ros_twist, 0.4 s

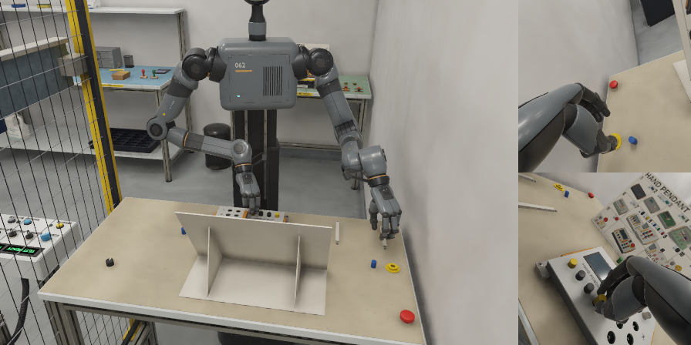R 309 -40 59, 0 0 -100, 99 17 0, 5, tips 16 33 123, 24 58 124, 6 52 124, -14 42 56. L 594 326 140, 0 0 -100, -97 -26 0, 35, tips 17 -21 123, 26 -72 125, 6 -72 125, -13 -40 66. Camera 1590 -121 863, -89 7 -45, 8 100 0

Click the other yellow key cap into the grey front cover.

right_twist: {linear: {x: -0.002, y: -0.004, z: 0.003}, angular: {x: 0.00, y: 0.00, z: 0.00}}
right_gripper: {position: 0.000}
right_thumb: {thumb_x: 0.000, thumb_y: 0.000, thumb_z: 0.000}
right_index: {index_x: 0.000, index_y: 0.000, index_z: 0.000}
right_middle: {middle_x: 0.000, middle_y: 0.000, middle_z: 0.000}
right_ring: {ring_x: 0.000, ring_y: 0.000, ring_z: 0.000}
left_twist: {linear: {x: 0.000, y: 0.000, z: 0.000}, angular: {x: 0.00, y: 0.00, z: 0.00}}
left_gripper: {position: 0.035}
left_thumb: {thumb_x: 0.000, thumb_y: 0.000, thumb_z: 0.000}
left_index: {index_x: 0.000, index_y: 0.000, index_z: 0.000}
left_middle: {middle_x: 0.000, middle_y: 0.000, middle_z: 0.000}
left_ring: {ring_x: 0.000, ring_y: 0.000, ring_z: 0.000}
